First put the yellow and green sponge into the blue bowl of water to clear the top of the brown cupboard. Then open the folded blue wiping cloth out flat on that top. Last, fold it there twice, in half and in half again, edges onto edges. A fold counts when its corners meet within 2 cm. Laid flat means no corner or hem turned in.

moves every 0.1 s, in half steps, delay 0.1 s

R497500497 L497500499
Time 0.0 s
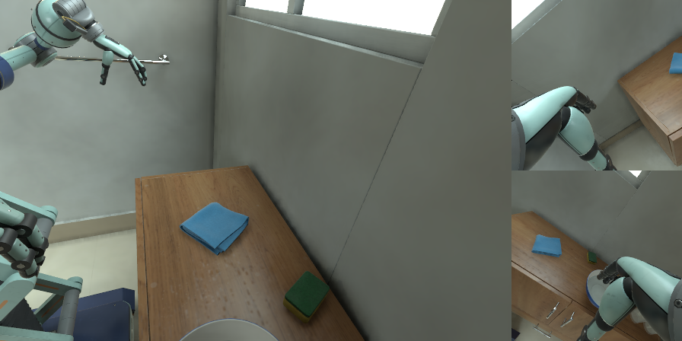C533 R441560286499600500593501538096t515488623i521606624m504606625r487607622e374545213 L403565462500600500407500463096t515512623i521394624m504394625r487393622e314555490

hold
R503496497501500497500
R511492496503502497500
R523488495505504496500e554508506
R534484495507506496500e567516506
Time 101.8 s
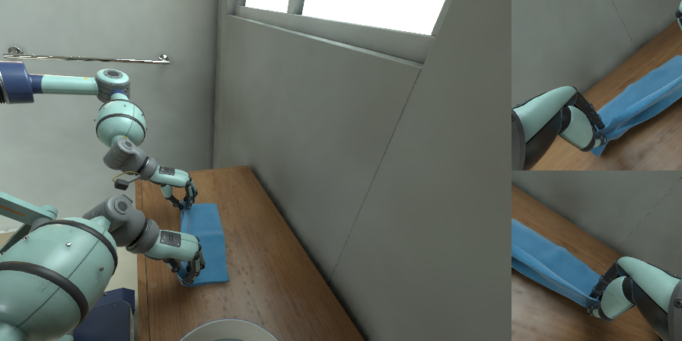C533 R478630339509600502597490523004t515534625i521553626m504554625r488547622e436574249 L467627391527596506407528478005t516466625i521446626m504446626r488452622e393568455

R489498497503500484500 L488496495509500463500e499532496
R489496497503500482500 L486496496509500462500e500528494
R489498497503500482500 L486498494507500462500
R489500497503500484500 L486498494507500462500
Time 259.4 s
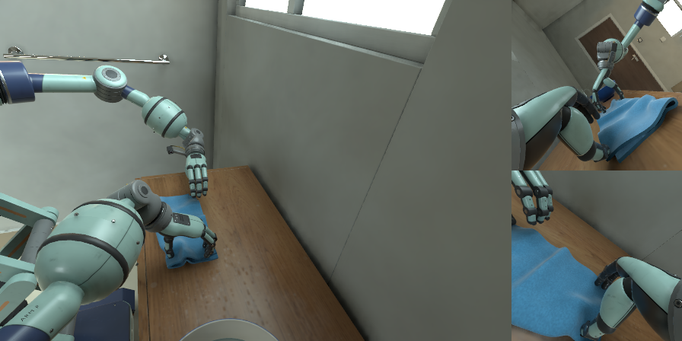C533 R476634356501600500593499538070t515505625i521589626m504591625r487585621e444579263 L471628407519577439477564573047t515483624i521421625m504421625r487420622e387568463

L494502500t500507500
L491502505
L488502508t501507501
L487502511t501508501
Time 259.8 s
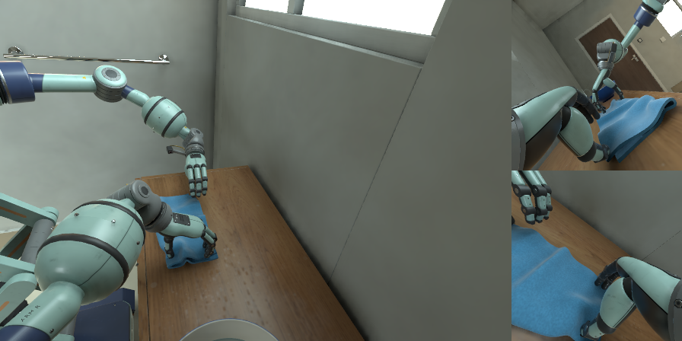C533 R476634356501600500593499538070t515505625i521589626m504591625r487585621e444579263 L471628407519577439477564573047t515484624i521421625m504421625r487420622e386568463

L485502513
L485504513t501509500
L485504513
L485504513
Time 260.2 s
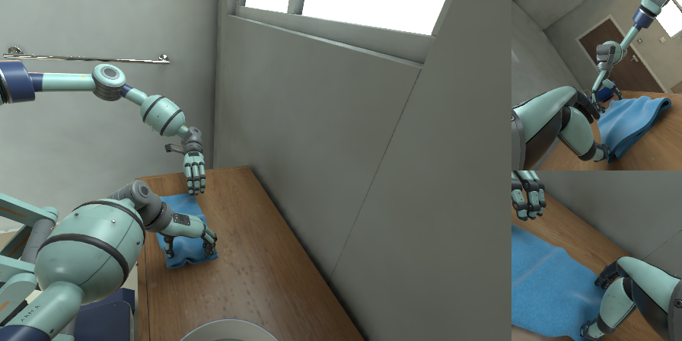C533 R476634356501600500593499538070t515505625i521589626m504591625r487585621e444579263 L469628410519576438477564573047t515483625i521421625m504421625r487420622e385568465

L487502513t500510500
Lt500511500
hold
hold
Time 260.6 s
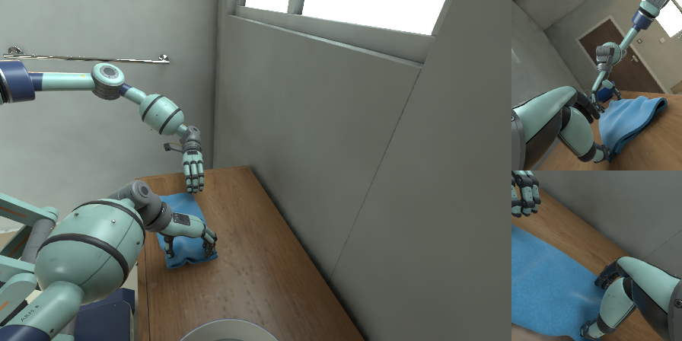C533 R476634356501600500593499538070t515505625i521589626m504591625r487585621e444579263 L467627411519576438477564573049t515485624i521421625m504421625r487420622e383568467

hold
hold
hold
hold
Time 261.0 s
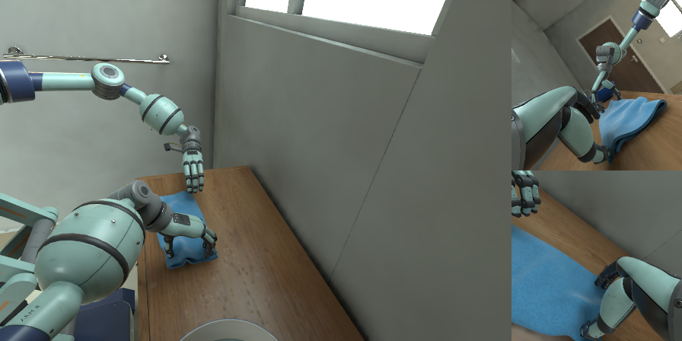C533 R476634356501600500593499538070t515505625i521589626m504591625r487585621e444579263 L467628412519576438477564573050t515486624i521421625m504421625r487420622e383568467

hold
hold
Lt501509500
hold
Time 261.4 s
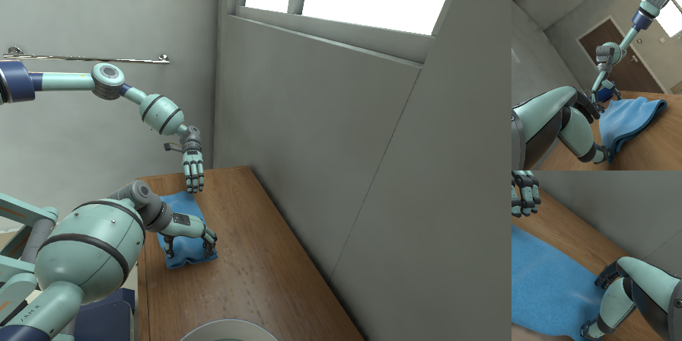C533 R476634356501600500593499538070t515505625i521589626m504591625r487585621e444579263 L467628412519577438477564573050t515486624i521421625m504421625r487420622e383568467

hold
hold
hold
hold
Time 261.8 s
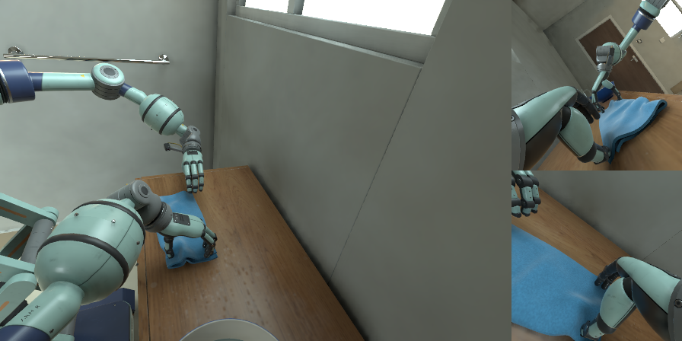C533 R476634356501600500593499538070t515505625i521589626m504591625r487585621e444579263 L467627412519577438477564573050t515486624i521421625m504421625r487420622e383568467

hold
hold
hold
hold
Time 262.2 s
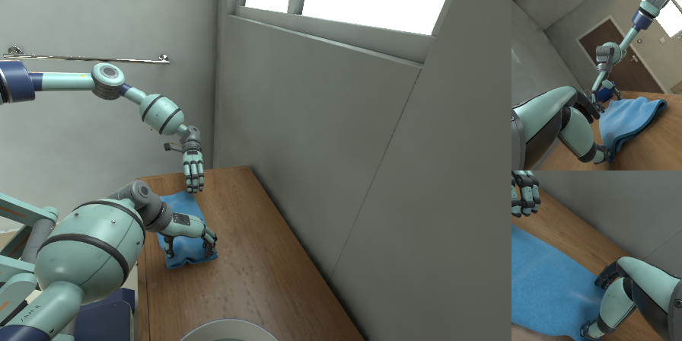C533 R476634356501600500593499538070t515505625i521589626m504591625r487585621e444579263 L467627412519577438477564573050t515486624i521421625m504421625r487420622e383568467

Lt501508500
Rt500498500i500501500m500501500r500501500
Rt500494500i500506500m500505500r500508501
Rt500490500i500510500m500508500r500512500
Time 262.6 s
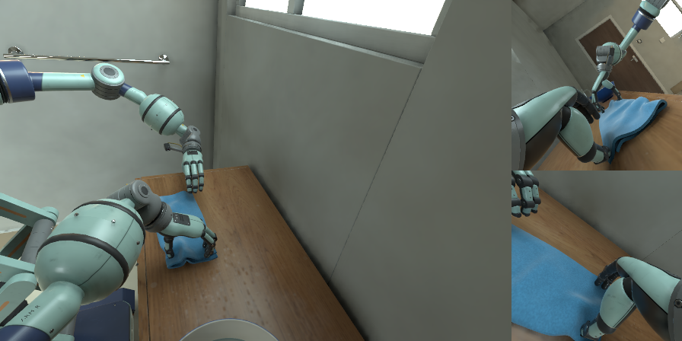C533 R476634356501600500593499538071t515504625i521589626m504591625r487586621e444579263 L467627412519577438477564573050t515486624i521421625m504421625r487420622e383568467

Rt500490499i500510499m500509500r500512500
Rt501492499i500508499m500507500r500509499
Rt501494499m500505500
Ri499504499r500502500 Lt500507501
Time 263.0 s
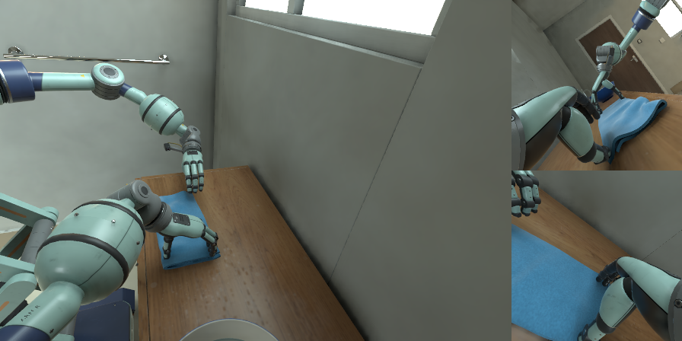C533 R476634356501600500593499538091t515494624i521601625m504600625r487600621e444579263 L467627412519577438477564573050t515486624i521421625m504421625r487420622e383568467

Rt500497500i499502500
Ri499501500 L494490500
Ri500499500 L493468498e510490491
R498486501t500502500i500498500m500501500r500498500 L488458495507498502500e506474498
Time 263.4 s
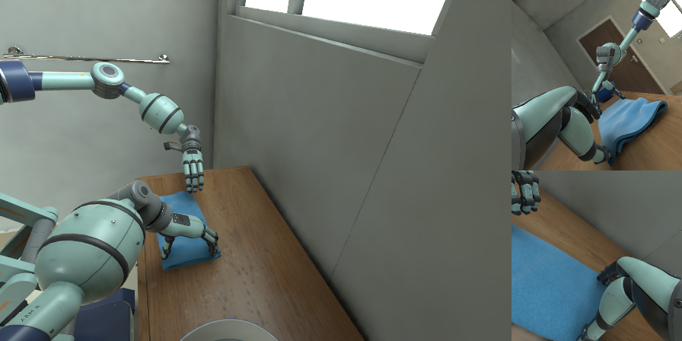C533 R476634356501600500593499538096t515490624i520603625m504601625r487601622e444579263 L467626412519577439477564573053t515490625i521421625m504421625r487420622e383567467

R498464501t500508502i500495501m500498500r500495500 L482462491514498506500t500498499e496466501
R500452500500494500500t500513503i500493502m500495500r500495500 L474472485524496509500t500494499e498458501
R503456503500488500500t500501500i501499500m500499500r500502500 L469478481531494511500t500494499e497450499
R503470503500480500500t500496499 L464484478535494512500e501442491
